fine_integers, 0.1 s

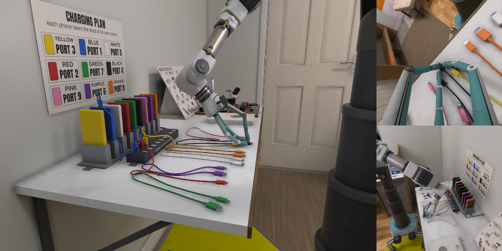R 276 -285 18, -66 -16 -74, 72 17 -68, 13, tips 0 -4 199, 15 9 199, -15 9 200. Base. Camera 214 562 286, 30 -92 -25, -95 -30 -2
27647,-28488,1764,-15931,-20197,7856,1323,0,-429,19877,1492,856,19924,-1531,859,19990,0,0,0

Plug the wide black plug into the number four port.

27698,-28402,1575,-16002,-20170,7732,1335,0,-423,19879,1488,841,19929,-1524,930,19978,-5,1,-1
